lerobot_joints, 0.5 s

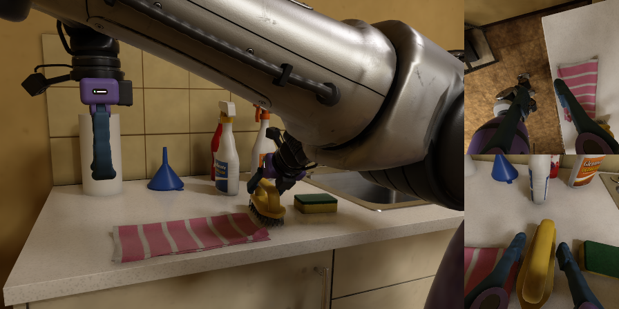R joints 103 -16 -115 74 -124 70 115, 575 141 70, 78 1 -63, -11 -98 -15, 55. L joints 0 112 6 103 113 -91 107, 384 502 185, 0 0 -100, 100 5 0, 45. Torso joints 229. Camera -151 501 287, 92 -35 -17, -35 -94 1
{"right_j1.pos": 103.3, "right_j2.pos": -15.7, "right_j3.pos": -115.1, "right_j4.pos": 74.4, "right_j5.pos": -123.5, "right_j6.pos": 69.9, "right_j7.pos": 114.9, "right_grip.pos": 55, "left_j1.pos": 0.3, "left_j2.pos": 111.7, "left_j3.pos": 6.3, "left_j4.pos": 103.4, "left_j5.pos": 112.7, "left_j6.pos": -91.0, "left_j7.pos": 107.5, "left_grip.pos": 45, "t1.pos": 229.2}

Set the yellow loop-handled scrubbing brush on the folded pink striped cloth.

{"right_j1.pos": 103.3, "right_j2.pos": -15.7, "right_j3.pos": -115.1, "right_j4.pos": 74.3, "right_j5.pos": -123.5, "right_j6.pos": 69.8, "right_j7.pos": 114.9, "right_grip.pos": 14, "left_j1.pos": 0.3, "left_j2.pos": 111.7, "left_j3.pos": 6.3, "left_j4.pos": 103.4, "left_j5.pos": 112.7, "left_j6.pos": -91.0, "left_j7.pos": 107.5, "left_grip.pos": 45, "t1.pos": 229.2}
